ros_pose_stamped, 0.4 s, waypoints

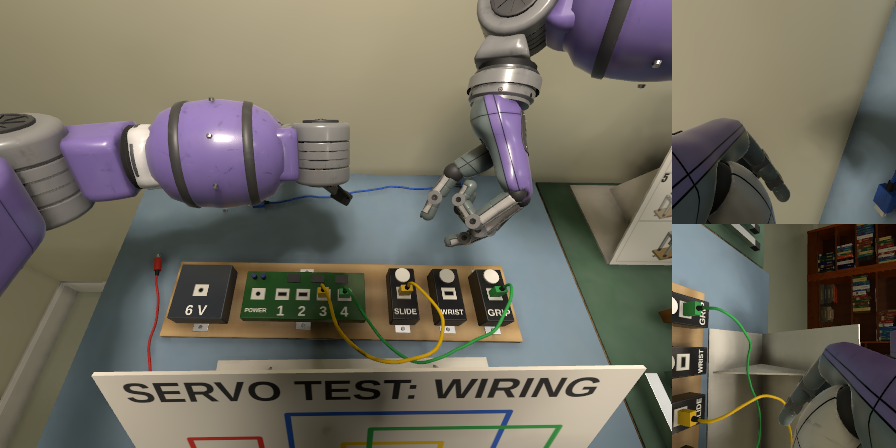R 322 -126 1033, -33 61 -72, -83 -55 -9, 14, tips 15 27 124, 15 67 125, 6 43 74, -10 40 66. L 499 150 937, 2 76 -65, -100 4 2, 14, tips 15 -26 124, 15 -67 125, 6 -44 74, -10 -40 66. Base. Head 0 59. Camera 137 0 1340, 52 0 -86, 0 -100 0
right_pose: {position: {x: 0.3223, y: -0.1262, z: 1.0325}, orientation: {x: -0.825, y: 0.425, z: 0.308, w: 0.211}}
right_gripper: {position: 0.0136}
right_thumb: {thumb_x: 0.0152, thumb_y: 0.0267, thumb_z: 0.1243}
right_index: {index_x: 0.0150, index_y: 0.0673, index_z: 0.1252}
right_middle: {middle_x: 0.0063, middle_y: 0.0433, middle_z: 0.0739}
right_ring: {ring_x: -0.0097, ring_y: 0.0399, ring_z: 0.0662}
left_pose: {position: {x: 0.4994, y: 0.1498, z: 0.9373}, orientation: {x: -0.626, y: 0.660, z: 0.293, w: 0.294}}
left_gripper: {position: 0.0142}
left_thumb: {thumb_x: 0.0152, thumb_y: -0.0261, thumb_z: 0.1242}
left_index: {index_x: 0.0151, index_y: -0.0668, index_z: 0.1251}
left_middle: {middle_x: 0.0062, middle_y: -0.0438, middle_z: 0.0742}
left_ring: {ring_x: -0.0102, ring_y: -0.0404, ring_z: 0.0662}
base: {forward: 0.0000, left: 0.0000, turn_left: 0.000}
head: {pan: 0.001, tilt: 1.028}

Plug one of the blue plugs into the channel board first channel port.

right_pose: {position: {x: 0.3161, y: -0.1323, z: 1.0330}, orientation: {x: -0.674, y: 0.583, z: 0.339, w: 0.302}}
right_gripper: {position: 0.0140}
right_thumb: {thumb_x: 0.0150, thumb_y: 0.0260, thumb_z: 0.1241}
right_index: {index_x: 0.0148, index_y: 0.0671, index_z: 0.1251}
right_middle: {middle_x: 0.0062, middle_y: 0.0432, middle_z: 0.0740}
right_ring: {ring_x: -0.0097, ring_y: 0.0399, ring_z: 0.0665}
left_pose: {position: {x: 0.4997, y: 0.1498, z: 0.8668}, orientation: {x: -0.671, y: 0.606, z: 0.318, w: 0.286}}
left_thumb: {thumb_x: 0.0153, thumb_y: -0.0269, thumb_z: 0.1242}
left_index: {index_x: 0.0146, index_y: -0.0666, index_z: 0.1251}
left_middle: {middle_x: 0.0061, middle_y: -0.0437, middle_z: 0.0742}
left_ring: {ring_x: -0.0102, ring_y: -0.0404, ring_z: 0.0663}
base: {forward: -0.0001, left: 0.0000, turn_left: 0.000}
